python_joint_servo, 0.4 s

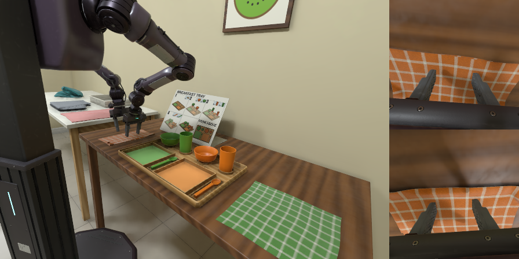R joints 57 33 -96 94 -51 -27 76, 409 -55 41, 10 21 -97, -89 45 0, 60. L joints 82 13 -129 76 -40 12 41, 456 33 42, -11 -22 -97, 89 -45 0, 60. Torso joints 843. Base. Camera -496 -600 415, 93 19 -31, 22 -97 7
right.servo_j([0.987, 0.581, -1.670, 1.646, -0.894, -0.467, 1.320])
right.gripper.move(0.060)
left.servo_j([1.424, 0.224, -2.246, 1.324, -0.691, 0.207, 0.708])
left.gripper.move(0.060)
torso.move(0.843)
base.move(0.000, 0.000, 0.000)

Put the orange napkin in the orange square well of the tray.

right.servo_j([0.955, 0.554, -1.689, 1.573, -0.821, -0.453, 1.261])
left.servo_j([1.333, 0.212, -2.190, 1.235, -0.719, 0.178, 0.635])
torso.move(0.844)
